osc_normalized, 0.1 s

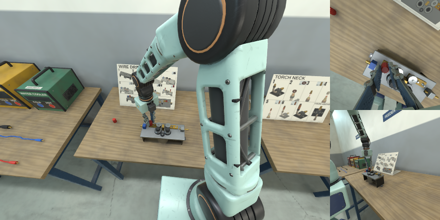R 378 265 137, 0 0 -100, 70 -71 0, 22. Base. Camera -3 143 692, 64 6 -76, 10 -100 0

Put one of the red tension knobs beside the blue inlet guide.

[-0.002, 0.002, 0.000, -0.006, 0.000, -0.308, 0.77, 0.000, 0.000, 0.000]
